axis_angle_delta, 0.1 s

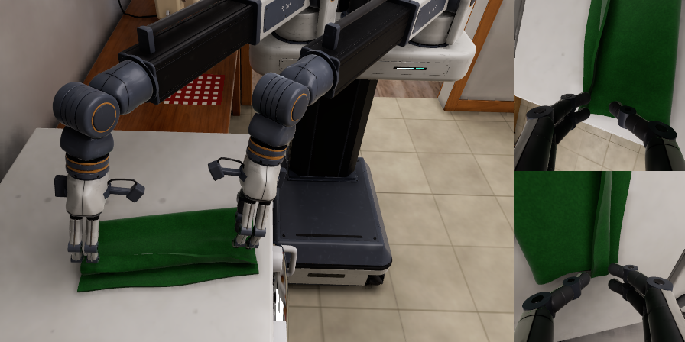R 718 -546 907, 27 -16 -95, 95 19 24, 23, tips 0 -21 145, 12 19 146, -12 19 146. L 681 -293 908, 31 -22 -92, -94 -19 -27, 23, tips 0 21 145, 12 -19 146, -12 -19 146. Camera 1105 -269 1479, -71 0 -70, -2 100 2

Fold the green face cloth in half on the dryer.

right position: -0.4 -0.1 2.3; gripper: 3.4; thumb: 0.0 -0.5 0.0; index: 0.0 0.6 0.0; middle: 0.0 0.6 0.0
left position: -0.6 0.3 2.4; gripper: 3.5; thumb: 0.0 0.5 0.0; index: 0.0 -0.6 0.0; middle: 0.0 -0.5 0.0
